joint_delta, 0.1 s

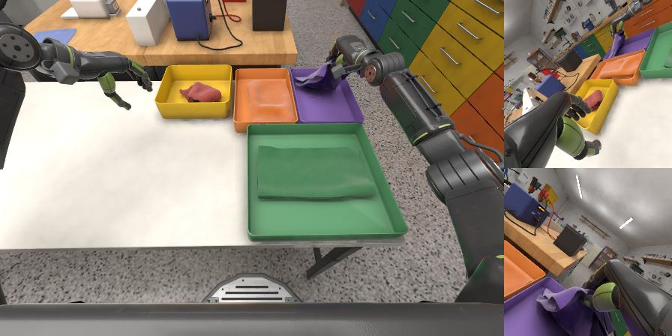R joints 61 32 -46 60 48 -25 7, 770 -256 132, 60 14 -79, 77 17 62, 0, tips 15 37 126, 23 51 126, 4 51 126, -12 47 122, -28 49 109. L joints 49 52 -22 96 76 -75 -12, 552 290 167, 16 -12 -98, -79 58 -21, 54, tips 15 -12 124, 21 -81 125, 4 -81 125, -13 -81 122, -27 -84 109. Torso joints 347. Base. Head 0 55. Camera 95 0 504, 57 0 -82, 0 -100 0

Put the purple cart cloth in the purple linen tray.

R477501522534431471557500t502521492i498489496m500494497r500500500l500500500 L500500500500500500500499t500500500i500500500m500500500r500500500l500501500 B500500500
